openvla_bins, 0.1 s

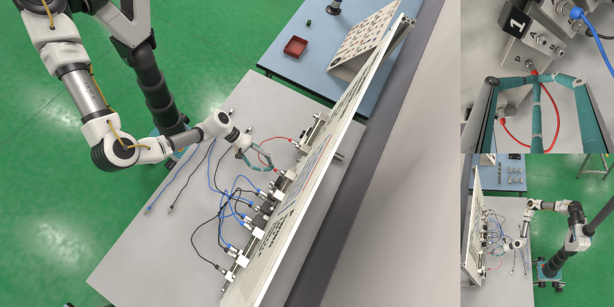R 166 55 977, 73 57 37, -51 10 86, 0, tips 0 -4 197, 5 3 198, -6 3 198. Base. Camera 1038, 2 -39 -92

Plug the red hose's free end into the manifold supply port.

128 128 129 126 131 126 26 128 128 128 128 128 128 128 128 128 128 128 128
